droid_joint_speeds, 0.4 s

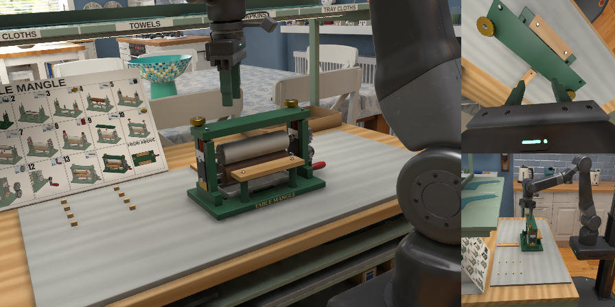R joints -14 26 79 -1 74 -31, 547 51 1007, 4 -1 -100, -71 70 -3, 55. Torso joints 376. Base. Camera -240 480 1184, 84 -44 -32, -49 -87 -7

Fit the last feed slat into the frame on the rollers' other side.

[0.06, 0.37, -0.35, 0.04, 0.07, 0.63, 0.50, 0.000, 0.000, 0.000, 0.000]
